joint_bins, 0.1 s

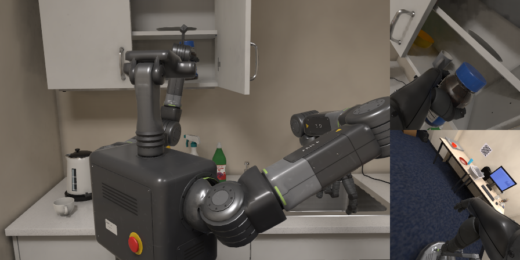R joints 127 36 -119 102 -71 115 -15, 400 -262 1190, 0 0 -100, -34 -94 0, 91, tips 15 -6 124, 24 100 126, 6 100 126, -10 40 66, -21 39 59. L joints 92 22 -7 75 -24 -90 94, 580 488 1571, 97 17 -20, 17 -98 0, 61, tips 15 -8 123, 20 -85 125, 4 -83 125, -13 -83 121, -28 -86 109. Torso joints 395. Camera -441 -596 1560, 68 70 -20, 72 -70 -2

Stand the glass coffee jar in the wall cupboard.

128 128 128 128 128 128 128 243 128 128 128 128 128 128 128 128 128 128 128 128 128 128 128 135 129 128 107 128 143 131 124 128 128 128 128 128 128 128 128 128 128 128 128 128 128 128 128
